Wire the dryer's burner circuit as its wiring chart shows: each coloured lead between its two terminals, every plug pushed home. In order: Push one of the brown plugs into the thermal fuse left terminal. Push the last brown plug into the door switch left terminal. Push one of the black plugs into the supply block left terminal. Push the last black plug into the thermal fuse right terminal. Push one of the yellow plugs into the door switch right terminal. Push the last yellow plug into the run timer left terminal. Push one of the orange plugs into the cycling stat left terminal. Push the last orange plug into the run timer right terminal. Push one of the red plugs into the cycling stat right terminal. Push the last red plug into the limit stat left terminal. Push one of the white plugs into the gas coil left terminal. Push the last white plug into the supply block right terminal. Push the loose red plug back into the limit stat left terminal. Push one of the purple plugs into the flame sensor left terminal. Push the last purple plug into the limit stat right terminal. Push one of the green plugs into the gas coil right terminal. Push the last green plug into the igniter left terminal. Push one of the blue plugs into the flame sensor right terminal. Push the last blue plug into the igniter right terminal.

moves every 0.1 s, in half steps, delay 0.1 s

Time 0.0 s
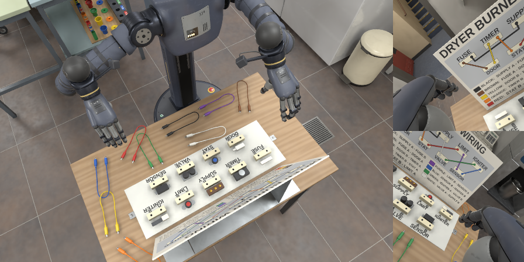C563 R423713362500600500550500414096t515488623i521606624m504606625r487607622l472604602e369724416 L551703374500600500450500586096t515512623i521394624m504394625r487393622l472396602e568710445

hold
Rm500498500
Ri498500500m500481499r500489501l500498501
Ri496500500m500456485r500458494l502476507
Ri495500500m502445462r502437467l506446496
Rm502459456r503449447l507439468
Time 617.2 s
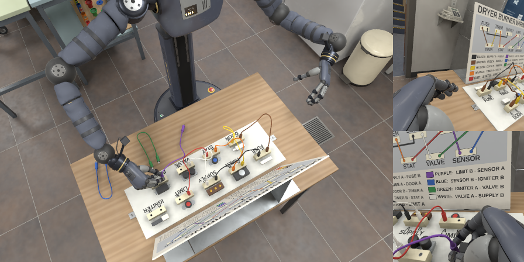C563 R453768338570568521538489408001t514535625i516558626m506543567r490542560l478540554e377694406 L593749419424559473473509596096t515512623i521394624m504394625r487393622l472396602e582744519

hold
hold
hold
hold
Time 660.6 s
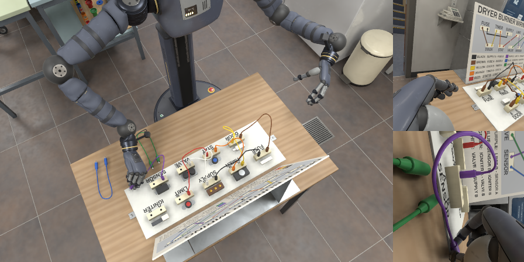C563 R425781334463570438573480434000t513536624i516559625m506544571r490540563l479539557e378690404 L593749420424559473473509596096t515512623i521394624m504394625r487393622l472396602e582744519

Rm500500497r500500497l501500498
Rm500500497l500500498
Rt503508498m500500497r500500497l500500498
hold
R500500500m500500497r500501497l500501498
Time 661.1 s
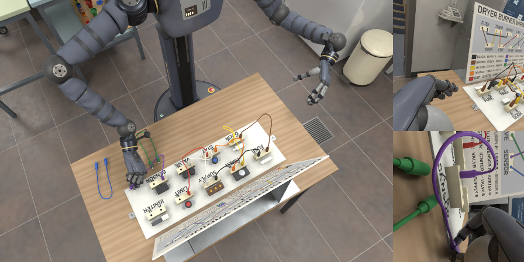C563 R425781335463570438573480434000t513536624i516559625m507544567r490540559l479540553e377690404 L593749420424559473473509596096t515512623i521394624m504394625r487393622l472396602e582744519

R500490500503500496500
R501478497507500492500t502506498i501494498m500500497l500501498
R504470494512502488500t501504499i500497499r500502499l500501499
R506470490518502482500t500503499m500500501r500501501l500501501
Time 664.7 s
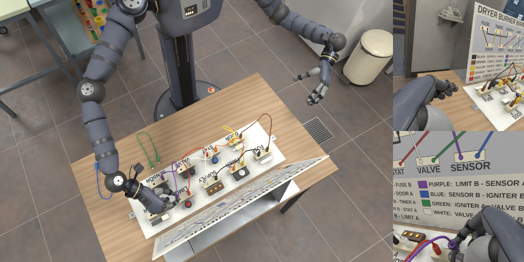C563 R468767318564568534547499412001t514536624i516559625m507544568r490541560l479540554e402706392 L593749419424559473473509596096t515512623i521394624m504394625r487393622l472396602e582744519

R508510498
R506506499e504512500
hold
hold
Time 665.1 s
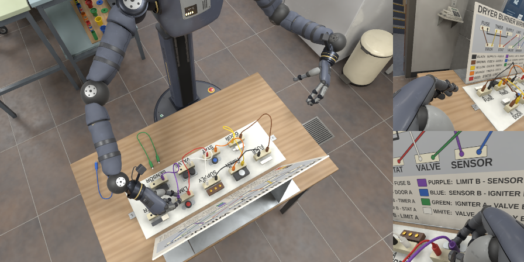C563 R469768318564568534548499412001t514536624i516559625m507544568r490541560l479540554e404708392 L593749419424559474473508596096t515512623i521394624m504394625r487393622l472396602e582744519

hold
R500500500
hold
hold
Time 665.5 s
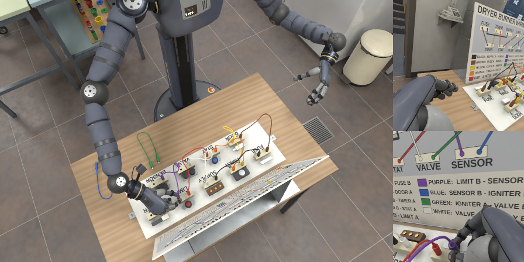C563 R469768318564568534547499412001t514536624i516559625m507544568r490541560l479540554e404708392 L593749420424559473473509596096t515512623i521394624m504394625r487393622l472396602e582744519

hold
hold
hold
hold
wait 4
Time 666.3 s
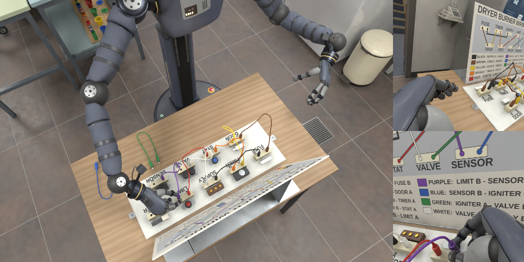C563 R469768318564568534547499412001t514536624i516559625m507544568r490541560l479540554e404708392 L593749420424559473473509596096t515512623i521394624m504394625r487393622l472396602e582744519

R500502500504500498500
R498504501508500498500
R501506502508500498500e513514500
R501506502507500497500
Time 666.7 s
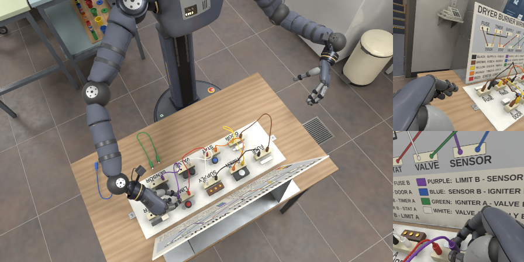C563 R469769318565566537547502412001t514536624i516559625m507544568r490541560l479540554e405709392 L593749420424559473473509596096t515512623i521394624m504394625r487393622l472396602e582744519

R501508502507500497500
R503506501508500498500
hold
R500500500502500499500
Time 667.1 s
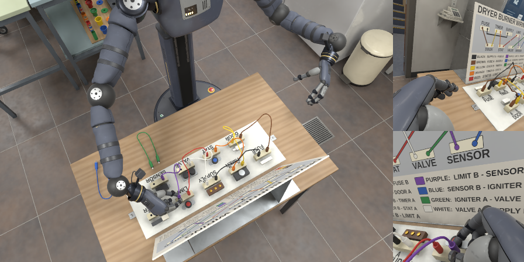C563 R470770319566563540547506412001t514536624i516559625m507544568r490541560l479540554e409711391 L594749419424559473473508596096t515512623i521394624m504394625r487393622l472396602e582744519

R500500500
hold
hold
hold
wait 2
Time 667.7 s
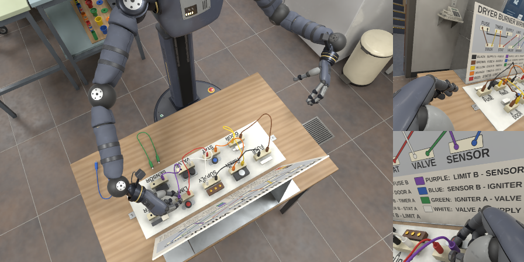C563 R470770319567563540547506412001t514536624i516559625m507544568r490541560l479540554e409711391 L593749420424559473473509596096t515512623i521394624m504394625r487393622l472396602e582744519

hold
hold
hold
hold
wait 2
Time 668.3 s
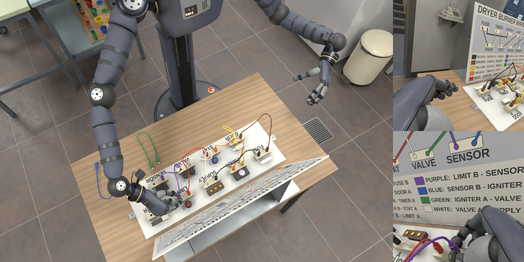C563 R470770319567563540547506412001t514536624i516559625m507544568r490541560l479540554e409711391 L593749420424559473473509596096t515512623i521394624m504394625r487393622l472396602e582744519

hold
hold
hold
hold
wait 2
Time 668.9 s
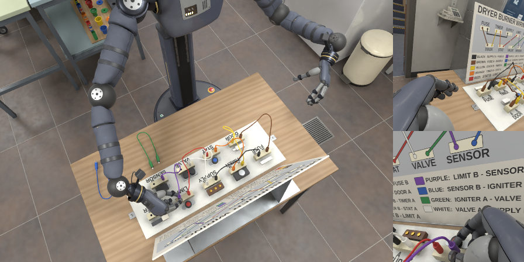C563 R470770319567563540547506412001t514536624i516559625m507544568r490541560l479540554e409711391 L593749420424559473473509596096t515512623i521394624m504394625r487393622l472396602e582744519

hold
hold
hold
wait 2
R500502500
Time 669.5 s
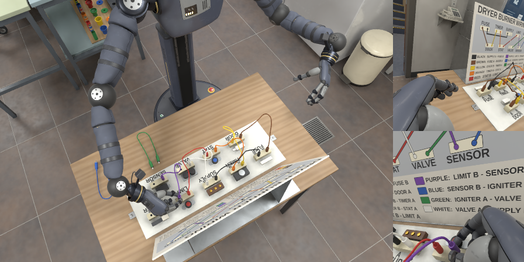C563 R470770319567563540547506412001t514536624i516559625m507544568r490541560l479540554e409711391 L593749420424559473473509596096t515512623i521394624m504394625r487393622l472396602e582744519

R500504500e504512503
R500506500
R500506500
R500504500
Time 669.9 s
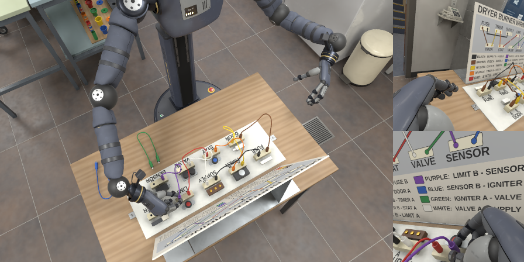C563 R470771318567563540547506412001t514536624i516559625m507544568r490541560l479540554e410713392 L593749420424559473473509596096t515512623i521394624m504394625r487393622l472396602e582744519

R500504500
hold
hold
hold
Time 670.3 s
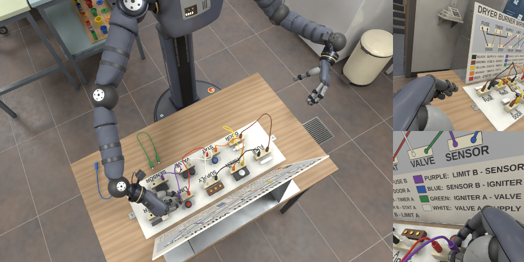C563 R470771318567563540547506412001t515536624i516559625m507544568r490541560l479540554e410713392 L593749420424559473473509596096t515512623i521394624m504394625r487393622l472396602e582744519

Rt499505498i501494498
Rt499508498i502492498m500500498r500501498l500501499
R497504499501500497500t499506498i501493498m500500497l500501498
R496506497503500496500i501494498
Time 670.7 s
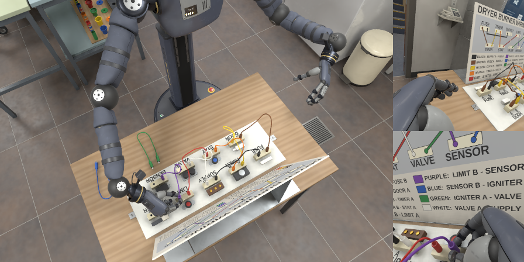C563 R470772318567562540548506412000t514536624i517558625m507544566r490542559l479541553e411713392 L593749420424559473473509596096t515512623i521394624m504394625r487393622l472396602e582744519

R498508496503500496500t500507498r499501498
R499510498503500496500t500509497i501493497m500501499l500501499
R500510500t500511497i501491497m500501499
R500508500t500513496i501490497m500501498r500501499l500501499e511512504
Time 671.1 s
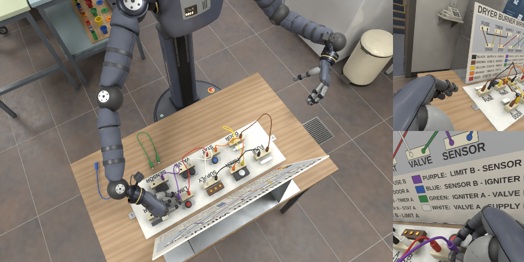C563 R469773318569560541548506412000t514536624i516557624m507545564r490543557l478542552e415714391 L594749420424559473473509596096t515512623i521394624m504394625r487393622l472396602e582744519

Rt501514495i502489496
Rt501515495i502487495
Rr500500499
hold
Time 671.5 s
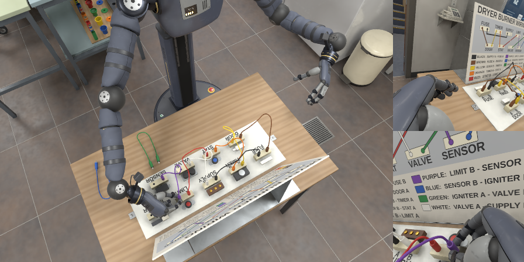C563 R469773318569560541548506412000t514536624i516557624m507545563r490543556l478542551e416715391 L593749420424559473473509596096t515512623i521394624m504394625r487393622l472396602e582744519

hold
R500504500t501511497i502491497
Rt500504499i500497499
R500502500t500499500i500501500
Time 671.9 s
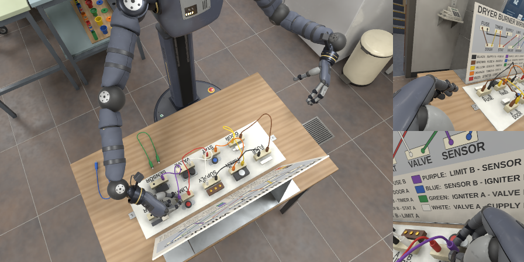C563 R469773318569560541548506412001t514535624i516557625m507545563r490543556l478542551e416715391 L593749420424559473473509596096t515512623i521394624m504394625r487393622l472396602e582744519

Rt500498500i499502500
Rt500497500i500503500
Ri500503500
R500500500
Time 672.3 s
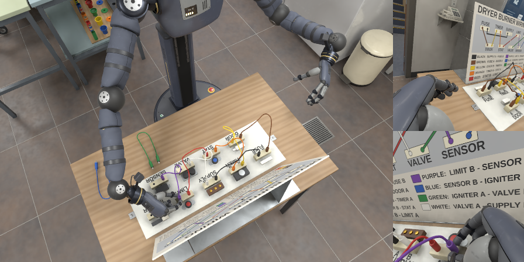C563 R469773318568560541548506412006t514532624i516561625m507545563r490543556l478542551e415715391 L593749419424559473473508596096t515512623i521394624m504394625r487393622l472396602e582744519

Rt500498500m500500503r500499502l500500502
R500498500t501498500i499502501m500499507r500498506l501498505
hold
R500498500m500498504r500499504
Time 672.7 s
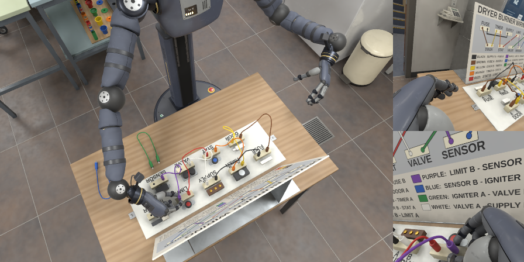C563 R470773318568560541548506412008t515530624i515563626m507544569r490541562l479540556e415715391 L593749420424559473473509596096t515512623i521394624m504394625r487393622l472396602e582744519

Rm499500502l500499502
Rm499500501r500500501
Rm500500502r500500502l500500502
Rm500500502r500500502l500500502
R502496499496500506500m500500502r500500502
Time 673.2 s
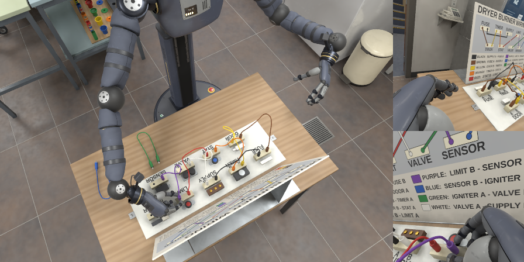C563 R470773318568560541548506412008t515530624i515563626m507544572r490541564l479539558e415715391 L593749420424559473473509596096t515512623i521394624m504394625r487393622l472396602e582744519

R505494502494500512500m500500502r500500502
R506492504493500514500m500500502l500500501
R504492505492500515500
R505494502492498515500
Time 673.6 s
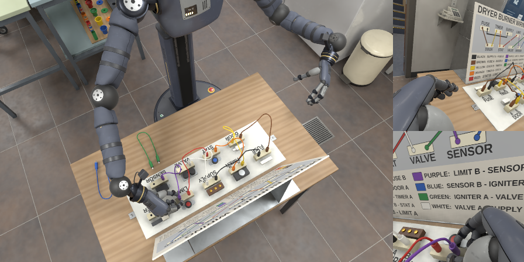C563 R470772318561570538547506412008t515530624i515563626m507543574r490541566l478539559e408713393 L593749420424559473473509596096t515512623i521394624m504394625r487393622l472396602e582744519

R505496502493498512500
R504496500495500507500i500501500r500499500
R500498500
hold
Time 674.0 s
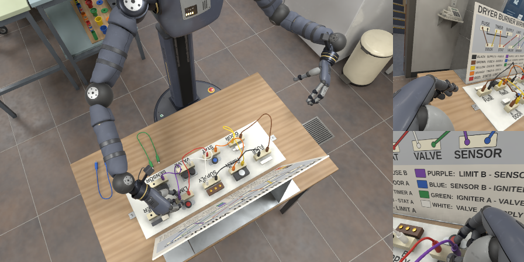C563 R471771318558574536547506412008t515530624i515564626m506544574r490540566l478539560e406711393 L593749420424559473473509596096t515512623i521394624m504394625r487393622l472396602e582744519

hold
Rt500504500i500495500
Rt500505500i500494500
Rt500505500i501494500
Rt500499500i501493500
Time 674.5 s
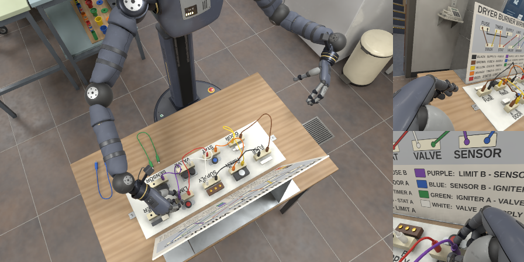C563 R471771319558573536547506412003t515533625i516560626m506544574r490540566l478539560e406711393 L593749420424559473473509596096t515512623i521394624m504394625r487393622l472396602e582744519

Ri501494500
Rt500503499i500497499
Rt501510497i501495497m500500499r500501498l501500499
Rm500500497r500500497l501500497
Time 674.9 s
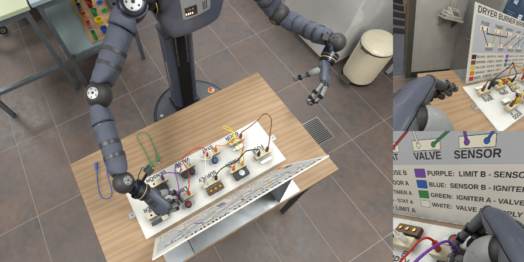C563 R471771318558573536547506412002t515532625i516556626m506544574r490540566l478539560e406711393 L593749419424559473473509596096t515512623i521394624m504394625r487393622l472396602e582744519

Rt501509498i501495498r500500497
Ri501493498m500500497r500500497
Rm500500497r500500497l500500498
Rm500500497l500500498
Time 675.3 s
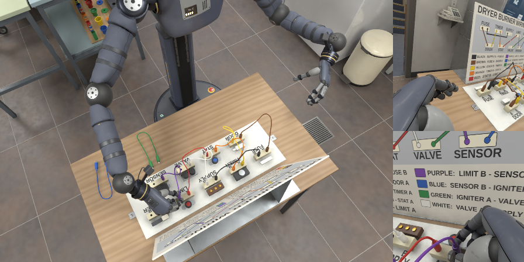C563 R471771319558573536547506412000t515535624i516557626m507544569r490540561l479539556e406711393 L593749420424559473473509596096t515512623i521394624m504394625r487393622l472396602e582744519

Rm500500497r500501497l500500498
Rm500500497l500501498
hold
Rt501509498i501491497r500501499l500501499
R500502500t501511497i502488496m500501498r500501498l500501498
R500504500t501512497m500501498
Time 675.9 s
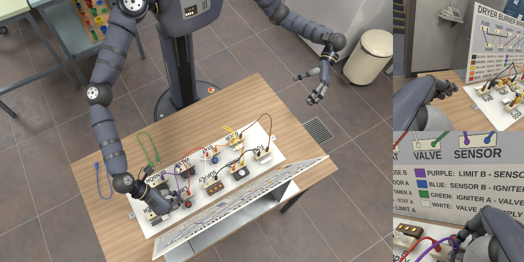C563 R471772319558573536547506412000t515535624i516556626m507545565r490542558l478541552e406712393 L593749420424559473473509596096t515512623i521394624m504394625r487393622l472396602e582744519

R498506501t501512496m500501498r500501498
R498508501t500510497i501491497m500500498l500501499
R497510499t500511496i501490496
R497510499t500510496i501491496
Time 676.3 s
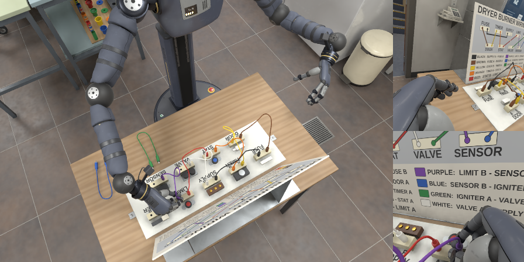C563 R471773319558573536548506412000t516539623i517551624m507545563r490542556l478542551e406712393 L594749420424559473473509596096t515512623i521394624m504394625r487393622l472396602e582744519

Rt500510496i501492496
Rt500511496i502492497
Rr499501499
hold
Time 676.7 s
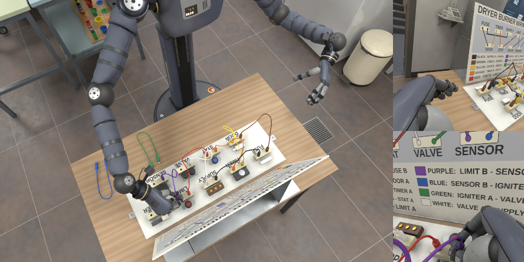C563 R471773319558573536548506412000t517541623i518549623m507545563r490543556l478542551e407712393 L594749420424559473473509596096t515512623i521394624m504394625r487393622l472396602e582744520

Rt499507498i500495498
R496502497t500502499i500498499r501500500
R496498497t500499500i500501500
Rt500497500i500503500
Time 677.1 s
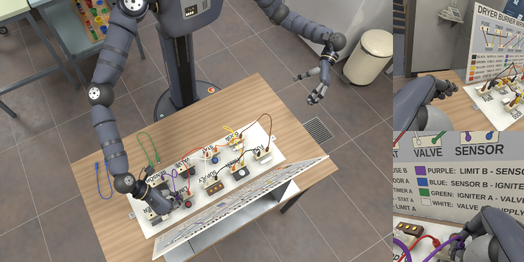C563 R471773319558573536547506412000t518540623i518551624m507545563r491543556l478542551e406712393 L594749420424559473473509596096t515512623i521394624m504394625r487393622l472396602e582744519

R495496498t499497500i499504500
R495494498t499496500i499504500
R496494497t498492501i498509501m500501503r499500503l501498503
Rt498491501i498511501m500499504r499499504l500499503
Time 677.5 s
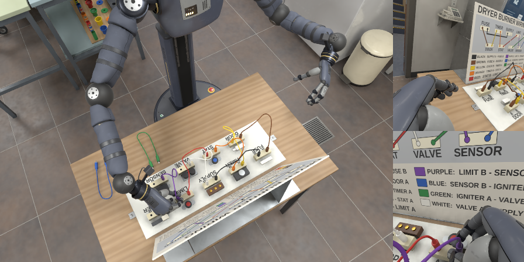C563 R471772319558573536547506412001t517535623i517556624m507545563r491543556l478542552e406712393 L593749420424559473473509596096t515512623i521394624m504394625r487393622l472396602e582744519

Rt498494501i497511501m500499508r500498507l500499504
Rt499498501i499504501m500499505r500499504l500499502
Rm499501504r500500503l501497504
Rm500500502r500500502l501498503
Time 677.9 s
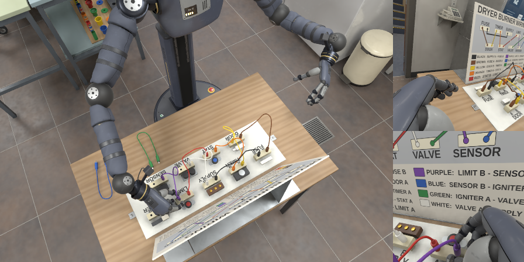C563 R471772318558573536547506412011t515529625i515566625m507544570r490541562l478539556e406712393 L593749419424559474473509596096t515512623i521394624m504394625r487393622l472396602e582744519

Rm500500502l500500504
Ri500499500m500500502r500500502l500500501
R498498501m500500502r500500502l500500501
R496496500r500499501
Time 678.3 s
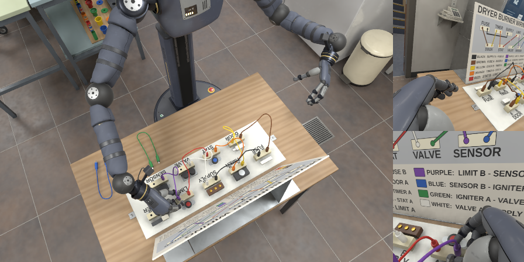C563 R471772318558573536547506412010t515529625i515565626m506544573r490541565l479539559e406712393 L593749419424559473473509596096t515512623i521394624m504394625r487393622l472396602e582744519

R492496497m500500502r500499501
R494496496
R494496496
R496496497
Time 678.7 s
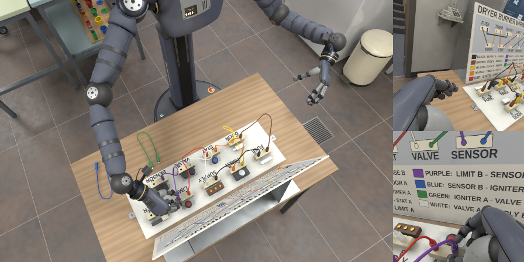C563 R469771318558573536547506412010t515529625i515564626m507544575r490540566l479539559e406711393 L593749420424559473473509596096t515512623i521394624m504394625r487393622l472396602e582744519

hold
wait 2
R501500502
hold
R501500502
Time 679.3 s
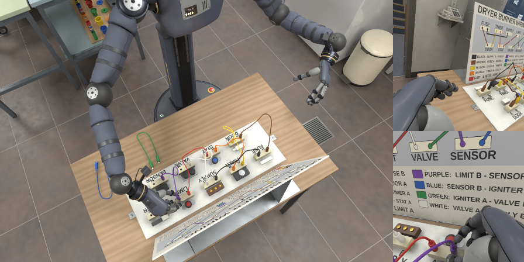C563 R469771318558573536547506412010t515529625i515564626m507544575r490540566l479539559e406711393 L593749420424559473473509596096t515512623i521394624m504394625r487393622l472396602e582744519

hold
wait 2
Rt500506500i500495500
hold
Rt500506500i501494500
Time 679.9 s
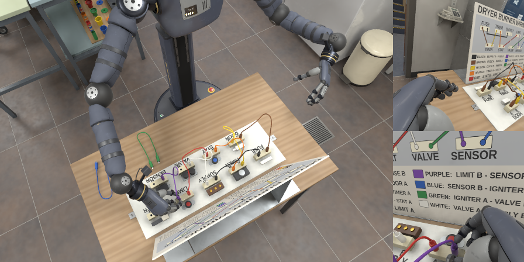C563 R469771318558573536547506412006t515532625i515562626m507544575r490540566l479539559e405711393 L593749420424559473473509596096t515512623i521394624m504394625r487393622l472396602e582744519

Rt500502500i501494500
Rt500500499i501494500
Rt500505499i500497499m500500499
Rt501511497i501494497m500500497r500500498l500501498
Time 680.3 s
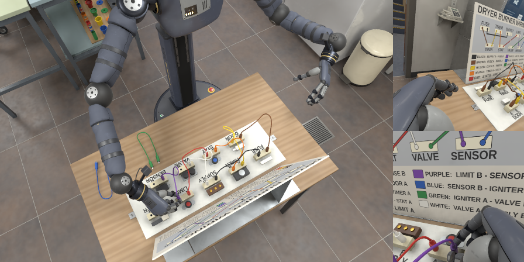C563 R469771318558573536547506412003t515533625i516557626m506544575r490540566l479539559e405711393 L593749420424559473473509596096t515512623i521394624m504394625r487393622l472396602e582744519

Rt501513497i501493497r500500497l501500497
Ri502491497m500500497l501501497
Rm500500497r500500497l501501497
Rm500500497r500500497
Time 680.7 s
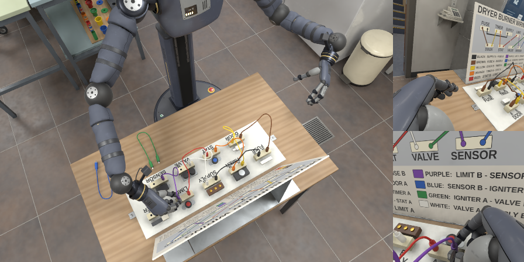C563 R469771318558573536547506412000t515536625i516558626m507544571r490540563l479540556e405711393 L593749420424559473473509596096t515512623i521394624m504394625r487393622l472396602e582744519

Rm500500497l500500498
Rm500500497r500500497l500500498
hold
Rm500500497r500501497l500501498
Rt501514495i501486495m500500497
R502502504t502516494i502484494m500500497
